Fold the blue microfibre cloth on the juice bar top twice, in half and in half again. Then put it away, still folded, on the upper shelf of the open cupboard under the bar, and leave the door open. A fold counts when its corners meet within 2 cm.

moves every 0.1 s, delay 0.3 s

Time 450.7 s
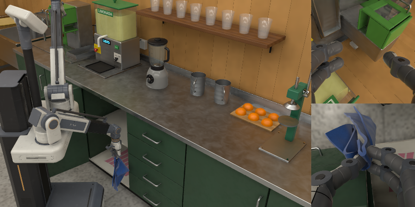C529 R429894747500600500434500575000t500496645i512512647m488511646e415819731 L316668909487557581443429541052t500536645i512466647m488466646e326651841

hold
hold
hold
hold
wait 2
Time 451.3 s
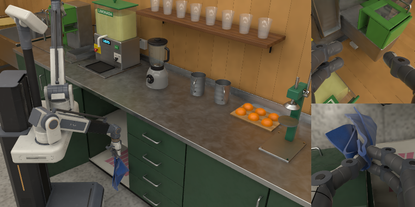C529 R429894747500600500434500575000t500496645i512512647m488511646e415819731 L316668909487557581443429541052t500536645i512466647m488466646e326651842

hold
R500496500e500497500 L500496498e500497499
R500490500e500491500 L500490498e500491499
R500483499e499483499 L500482498e500483500
R500476499e499477499 L499475499e499476501
R500471499e499473499 L499470499e499472501
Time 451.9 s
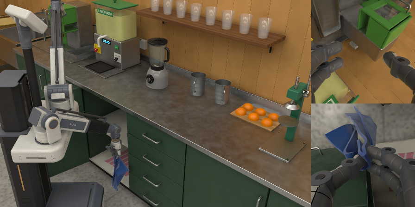C529 R429893747500600500434500575000t500496645i512512647m488511646e415817731 L316667908487557581443429541052t500536645i512466647m488466646e326649841

R500469500e499471499 L500469498e500470501
R500471500e499472499 L500471498e500472500
R500475499e499476499 L500474498e500475500
R500476499e499477499 L500475498e500476500
